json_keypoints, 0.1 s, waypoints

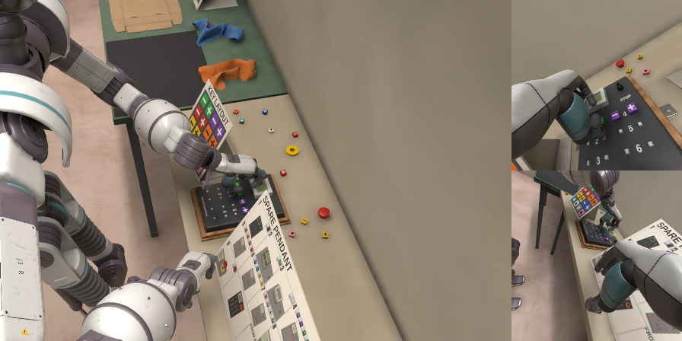R 309 -293 877, 4 5 -100, 58 81 6, 70, tips 21 13 153, 30 103 155, 6 104 155. L 522 34 832, 19 2 -98, -98 -10 -19, 10, tips 24 -37 132, 26 -81 135, 9 -54 93. Base. Camera 275 -1005 2094, 17 65 -74, 97 -24 1
{"right": {"points": [304.9, -299.1, 997.1, 283.4, -329.6, 874.5, 335.3, -256.5, 880.2], "thumb": [21.3, 13.1, 153.3], "index": [29.8, 103.3, 154.9], "middle": [5.8, 103.6, 154.5]}, "left": {"points": [499.4, 31.4, 949.7, 507.0, 32.6, 829.0, 536.4, 35.7, 834.7], "thumb": [23.6, -36.8, 132.0], "index": [26.0, -80.8, 135.2], "middle": [8.8, -53.9, 92.7]}, "base": [0.0, 0.0, 0.000]}

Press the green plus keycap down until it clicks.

{"right": {"points": [306.2, -299.9, 997.0, 283.7, -330.1, 874.5, 335.7, -257.0, 879.9], "thumb": [21.4, 12.8, 153.3], "index": [29.8, 103.5, 154.9], "middle": [5.8, 104.0, 154.5]}, "left": {"points": [501.6, 31.7, 940.3, 507.3, 33.6, 819.4, 538.8, 36.8, 825.2], "thumb": [24.5, -35.2, 133.1], "index": [25.6, -81.0, 135.1], "middle": [8.8, -54.0, 92.0]}}
